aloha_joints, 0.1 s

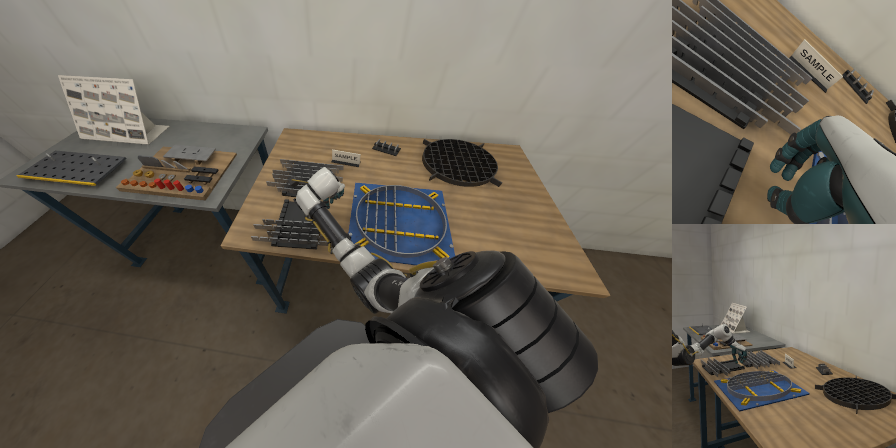R joints 21 12 81 -16 -77 47, 531 -397 69, 1 1 -100, 66 -75 0, 12, tips 15 33 124, 24 60 126, 6 60 125, -10 40 66, -21 39 59. Torso joints 453. Base. Head -38 52. Camera 52 -63 698, 48 -37 -79, -62 -79 -1
[0.368, 0.204, 1.422, -0.276, -1.340, 0.828, 0.13, 0.015, 0.033, 0.124, 0.024, 0.060, 0.126, 0.006, 0.060, 0.125, -0.010, 0.040, 0.066, -0.021, 0.039, 0.059, 0.453, 0.000, 0.000, 0.000, -0.664, 0.908]

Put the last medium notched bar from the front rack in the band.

[0.367, 0.196, 1.430, -0.286, -1.345, 0.827, 0.13, 0.015, 0.033, 0.124, 0.024, 0.060, 0.126, 0.006, 0.060, 0.125, -0.010, 0.040, 0.065, -0.021, 0.039, 0.059, 0.453, -0.007, 0.034, 0.059, -0.664, 0.908]
